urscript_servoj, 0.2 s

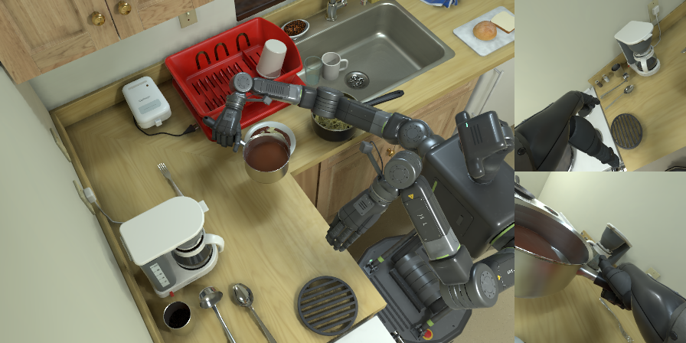R joints 62 68 -21 52 112 -82 -62, 523 -557 138, 34 27 -90, 69 58 44, 0, tips 54 100 78, 22 32 66, 5 35 68, -11 35 64, -28 39 63. L joints 124 4 -62 77 76 -115 68, 435 -42 376, 0 0 -100, -100 0 0, 96, tips 15 12 123, 21 -106 124, 4 -106 125, -13 -107 122, -28 -104 102. Torso joints 259. Camera 840 324 1485, -22 -48 -85, -86 50 -6
servoj([1.0834, 1.1822, -0.3738, 0.9100, 1.9550, -1.4372, -1.0880]) # right
rq_move(255) # right
set_thumb([0.054, 0.100, 0.078]) # right
set_index([0.022, 0.032, 0.066]) # right
set_middle([0.005, 0.035, 0.068]) # right
set_ring([-0.011, 0.035, 0.064]) # right
set_little([-0.028, 0.039, 0.063]) # right
servoj([2.1721, 0.0652, -1.0776, 1.3420, 1.3302, -2.0112, 1.1941]) # left
rq_move(0) # left
set_thumb([0.015, 0.012, 0.123]) # left
set_index([0.021, -0.106, 0.124]) # left
set_middle([0.004, -0.106, 0.125]) # left
set_ring([-0.013, -0.107, 0.122]) # left
set_little([-0.028, -0.104, 0.102]) # left
set_torso([0.259])

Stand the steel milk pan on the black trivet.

servoj([1.0821, 1.1490, -0.3067, 0.8885, 1.8933, -1.4848, -1.0599]) # right
set_index([0.022, 0.034, 0.064]) # right
set_middle([0.005, 0.037, 0.063]) # right
set_ring([-0.011, 0.036, 0.061]) # right
set_little([-0.028, 0.039, 0.061]) # right
servoj([2.1667, 0.0664, -1.0772, 1.3451, 1.3293, -2.0109, 1.1954]) # left
set_torso([0.262])
